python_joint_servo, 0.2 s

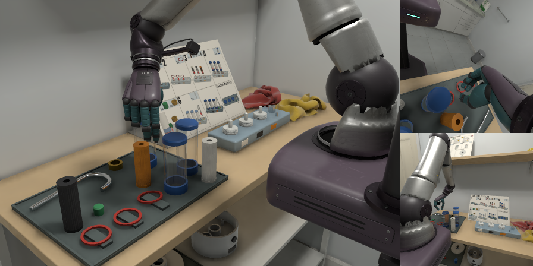R joints -1 33 13 98 27 71 -132, 424 161 172, 1 0 -100, -66 75 0, 11, tips 15 32 124, 24 60 125, 6 57 125, -10 40 66, -21 39 60. Torso joints 755. Base. Camera -124 648 484, 60 -70 -39, -76 -65 0
arm.servo_j([-0.013, 0.575, 0.224, 1.707, 0.469, 1.234, -2.309])
arm.gripper.move(0.011)
arm.move_thumb(0.015, 0.032, 0.124)
arm.move_index(0.024, 0.060, 0.125)
arm.move_middle(0.006, 0.057, 0.125)
arm.move_ring(-0.010, 0.040, 0.066)
arm.move_little(-0.021, 0.039, 0.060)
torso.move(0.755)
base.move(0.000, 0.000, 0.000)

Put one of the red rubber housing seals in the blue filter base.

arm.gripper.move(0.003)
arm.move_thumb(0.015, 0.036, 0.124)
arm.move_index(0.024, 0.055, 0.125)
arm.move_middle(0.006, 0.052, 0.125)
